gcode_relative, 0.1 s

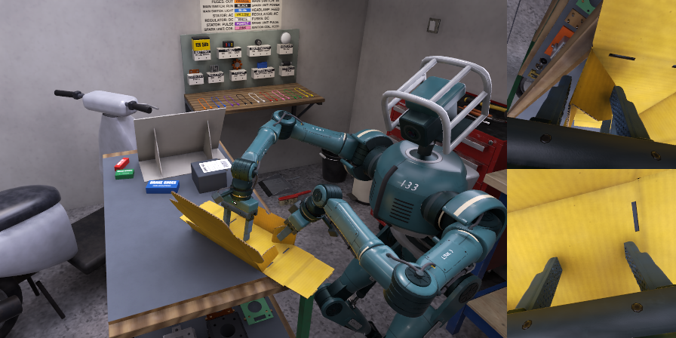R 555 -155 878, 16 9 -98, 48 -88 0, 75. L 424 -63 906, 29 -45 -84, 88 46 6, 47. Base. Camera 822 690 1596, -31 -82 -49, -94 35 1

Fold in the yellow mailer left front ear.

T1 G91 G1 X0.0 Y0.0 Z0.0 A0.0 B0.0 C0.0 S75.6
T2 G91 G1 X0.0 Y0.0 Z0.0 A0.0 B0.0 C0.0 S44.2
